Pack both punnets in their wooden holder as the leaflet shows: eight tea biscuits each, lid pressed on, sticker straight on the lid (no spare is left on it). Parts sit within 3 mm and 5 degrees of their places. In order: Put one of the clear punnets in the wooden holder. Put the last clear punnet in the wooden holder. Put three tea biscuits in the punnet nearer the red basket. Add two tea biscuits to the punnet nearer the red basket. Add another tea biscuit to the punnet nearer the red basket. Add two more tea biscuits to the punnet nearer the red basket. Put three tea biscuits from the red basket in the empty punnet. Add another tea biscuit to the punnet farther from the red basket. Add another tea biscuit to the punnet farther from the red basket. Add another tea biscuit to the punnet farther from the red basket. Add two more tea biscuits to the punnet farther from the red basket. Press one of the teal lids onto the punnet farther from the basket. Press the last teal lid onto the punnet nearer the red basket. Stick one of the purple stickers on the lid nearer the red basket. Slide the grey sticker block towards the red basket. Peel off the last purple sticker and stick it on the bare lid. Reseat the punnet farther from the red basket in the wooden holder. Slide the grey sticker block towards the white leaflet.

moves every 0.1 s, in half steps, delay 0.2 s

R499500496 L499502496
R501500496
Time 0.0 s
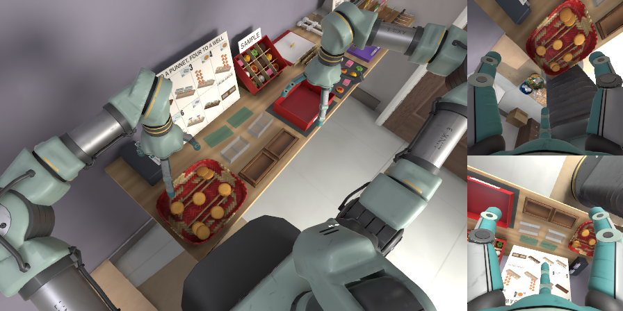C558 R563642388501600500423500437142t500418647i571541647m429541647e621580348 L464645335500600499578500562142t500582647i571459647m429459647e423596279

R505502497
R511502499
R517504499
R525506500501502503500
R534508500 L501500498
R542512501501500504500
R546516500
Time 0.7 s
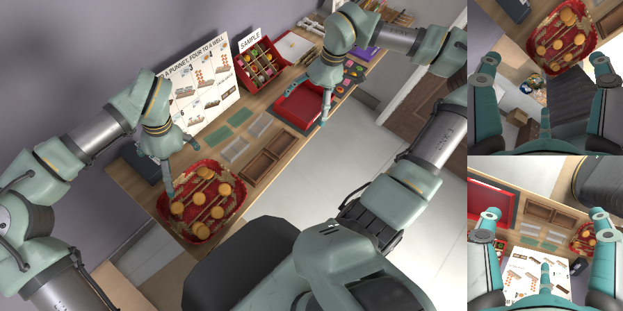C558 R566643389500600500422500437142t500418647i571541647m429541647e624582347 L464645335500600499578500562142t500582647i571459647m429459647e423596279

R550522501499500504500
R552526500499498504500
R553532498498498506500
R552538496498496508500e538554491
R546546494496494507500e537564495
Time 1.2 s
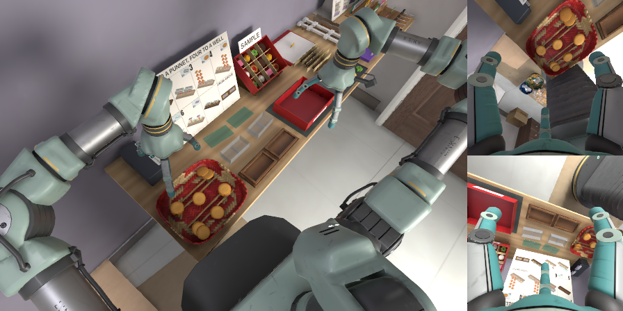C558 R575646390497600499422497437142t500418647i571541647m429541647e632589343 L464645335500600499578500562142t500582647i571459647m429459647e423596279

R540554494496490507500e534570500
R532560493496486507500e528574505
R520564492495484509500e520578509
R507568492493480508500e514584515
R495570490493476508500e503588522
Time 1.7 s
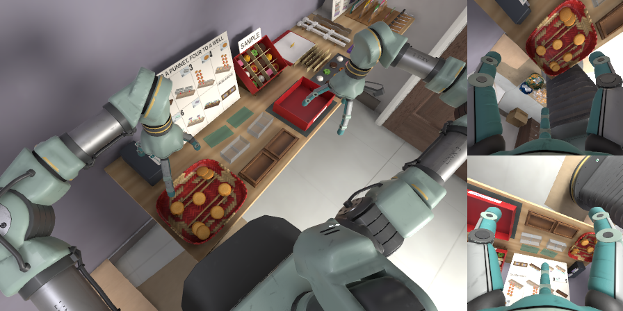C558 R583655389492600496426491434142t500418647i571541647m429541647e639601342 L465645335500600499578500562142t500582647i571459647m429459647e423596279

R482570492496472507500e495590528
R467570492496468507500e485590535
R452564493498462508500
R439558495500458506500e463584549
R427552498501456504500e451578556 Le503496503
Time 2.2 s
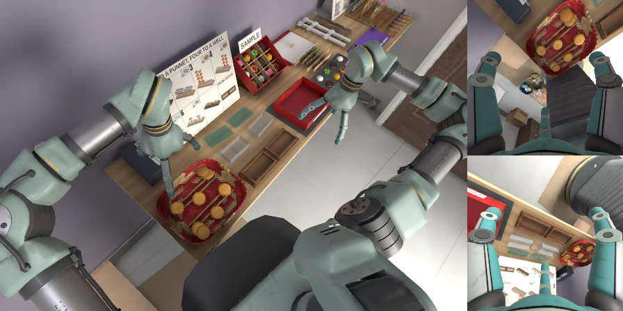C558 R581669388486599490440484421142t500418647i571541647m429541647e640620347 L464645335500600499578500562142t500582647i571459647m429459647e423596279

R416548498503452505500e441568561
R401542500505446504500e426556569
R382536500507438504500e411544574
R374532500509434505500e403528574
R375528498509434505500e400516569
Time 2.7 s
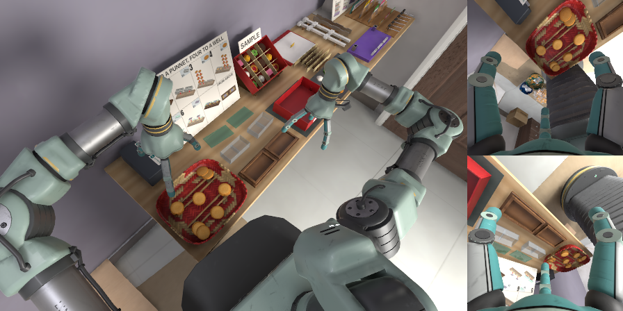C558 R566679388486598486468482407142t500418647i571541647m429541647e629632357 L465645335500600499578500562142t500582647i571459647m429459647e423596279

R376526494508434507500e400502564
R380524493509436505500e399492558
R385520491509438505500e401480552
R394516489510440503500e406470545
R404514490510444503500e407464540
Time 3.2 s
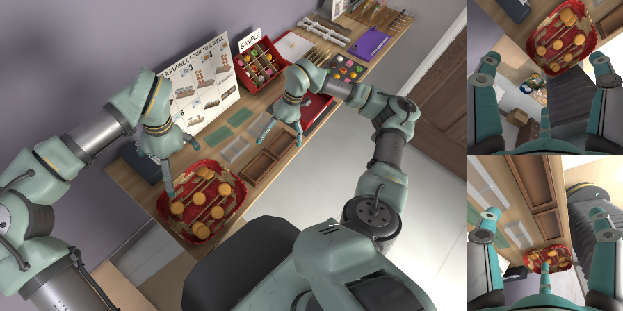C558 R541685388490598486513487402142t500418647i571541647m429541647e610633370 L464645335500600499578500562142t500582647i571459647m429459647e423595279

R415510492510448501500e414460533
R426506495513452500500e418454526 Le502498501
R435502498513454498500e422452521
R446500499513458498500e432452516
R453496502514464496500e438452511
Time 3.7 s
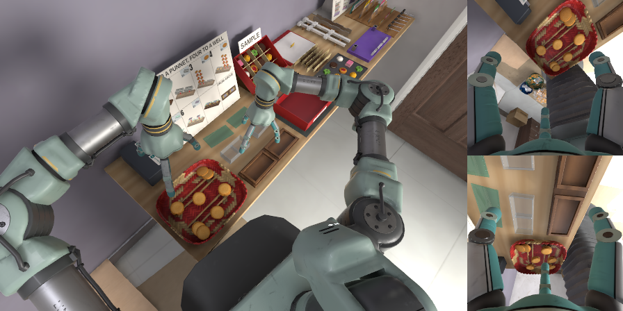C558 R524687387494599489548493413142t500418647i571541647m429541647e594625376 L464645335500600499578500562142t500582647i571459647m429459647e423595279

R461496504512468495500e445454508
R469496505512474495500e450458505
R475496507509478497500e457464503
R481494507509482497500e464468501
R486494506508486496500e470474501
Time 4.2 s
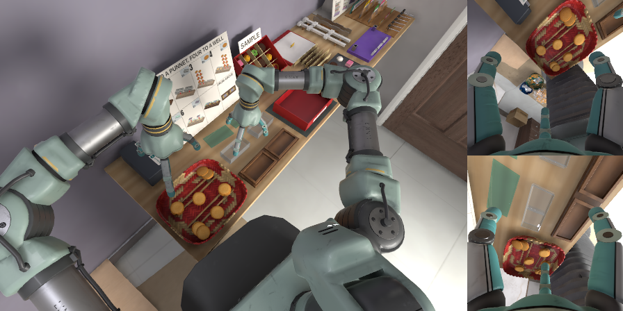C558 R515687389498600496567498426142t500418647i571541647m429541647e584617377 L464645335500600499578500562142t500582647i571459647m429459647e423595279

R491496503505488497500e477480501
hold
R496500499503496499500
hold
hold
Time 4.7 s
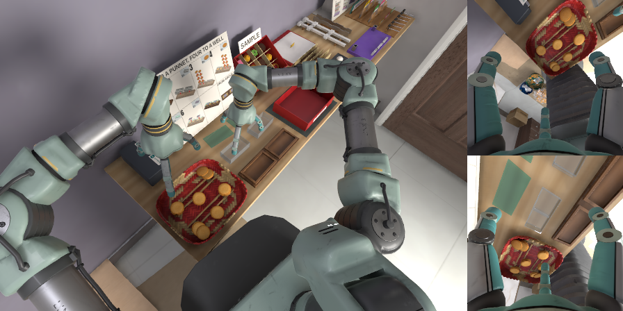C558 R513685390500600500573500432142t500418647i571541647m429541647e581613377 L464645335500600499578500562142t500582647i571459647m429459647e423595279

hold
R501500496
hold
Rt500501500i499500500m501500500 L499502496
R501506498t500504501i494497502m506497502 L495502490
R501512498t500503500i497499500m503499500 L489502482
R501524496t500504500i497498500m503498500 L477502467
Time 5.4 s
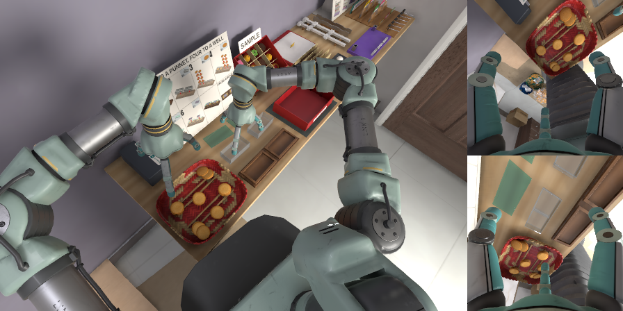C558 R513686390500600501574500432142t500419647i570541647m430541647e580613377 L464645335500600499578500562142t500582647i571459647m429459647e423595279

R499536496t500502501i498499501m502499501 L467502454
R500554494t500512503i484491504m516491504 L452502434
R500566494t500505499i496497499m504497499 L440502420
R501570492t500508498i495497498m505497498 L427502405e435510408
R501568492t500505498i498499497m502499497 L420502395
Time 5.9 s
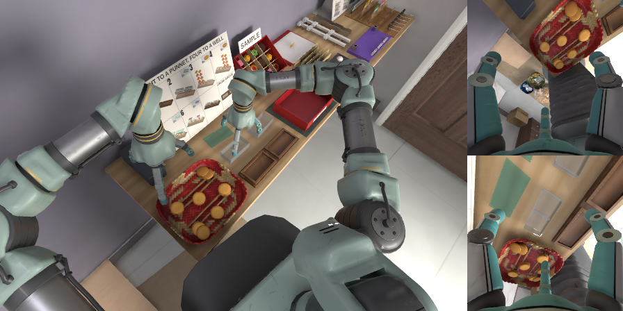C558 R513692390500600501574500432124t500428649i560535650m440535650e580617378 L459645327500600499578500562142t500582647i571459647m429459647e415596270

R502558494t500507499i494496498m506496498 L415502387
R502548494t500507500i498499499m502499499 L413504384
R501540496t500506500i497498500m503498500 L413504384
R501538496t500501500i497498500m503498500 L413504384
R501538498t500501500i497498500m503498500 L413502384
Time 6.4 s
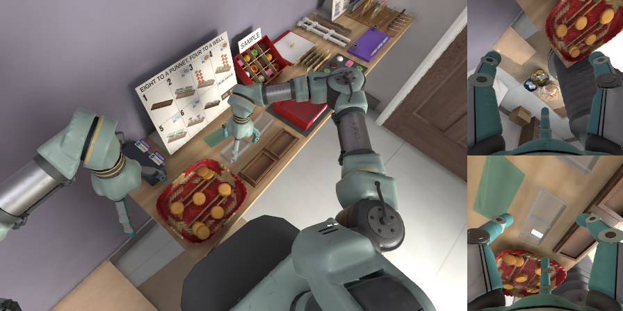C558 R513704389501600501574500432109t500438647i554531647m446531647e579624379 L442646307500600500578500562142t500582647i571459647m429459647e403598246

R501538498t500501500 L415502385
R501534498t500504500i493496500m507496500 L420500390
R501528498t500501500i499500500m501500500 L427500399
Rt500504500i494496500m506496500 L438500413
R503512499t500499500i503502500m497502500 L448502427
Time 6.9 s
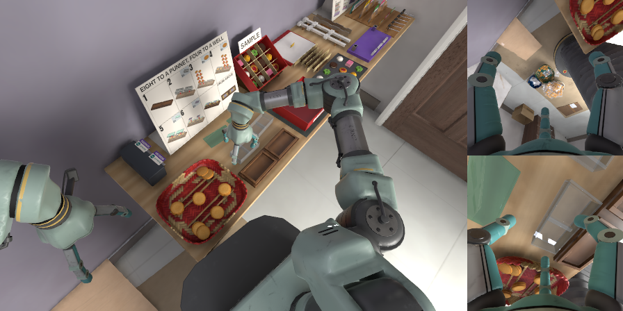C558 R513711389501600501574500433098t500442647i549528647m451528647e577628379 L425646285501600500578500562142t500582647i571459647m429459647e398600219

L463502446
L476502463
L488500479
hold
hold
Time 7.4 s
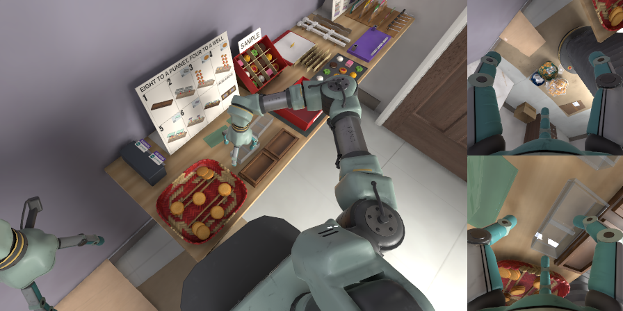C558 R513712389500600501574500432101t500441647i551529647m449529647e577628379 L416646273501600500578500562142t500582647i571459647m429459647e398603206

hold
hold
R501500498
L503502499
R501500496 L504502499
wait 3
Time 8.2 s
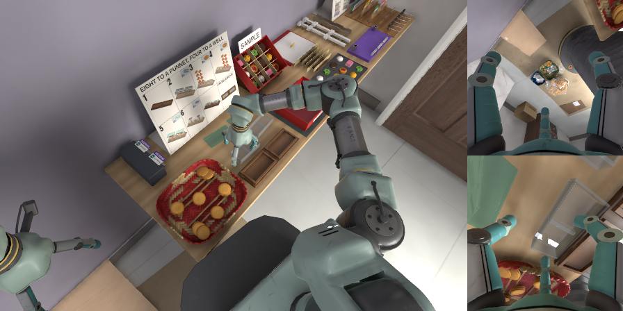C558 R513712389500600501574500432102t500441647i551529647m449530647e577628379 L415646272500600499578500562142t500582647i571459647m429459647e398603205

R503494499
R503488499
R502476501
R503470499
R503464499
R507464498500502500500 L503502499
